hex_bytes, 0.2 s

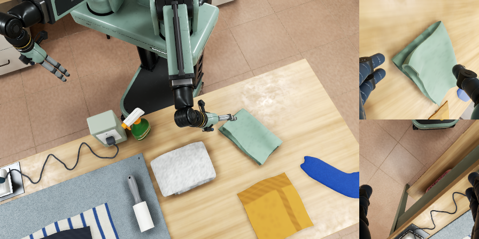R -509 872 516, 0 100 0, 91 0 -41, 126, tips 0 -75 146, 12 74 147, -12 74 147. L 147 1050 360, 60 78 18, 77 -63 10, 93, tips 0 55 146, 12 -54 148, -12 -55 147. Camera 2008, -2 94 34, 100 2 0

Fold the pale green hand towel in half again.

8007FF80080080080000080080080080080080080080080077D8E281A9777FA73B2EB800800800800800800800800800
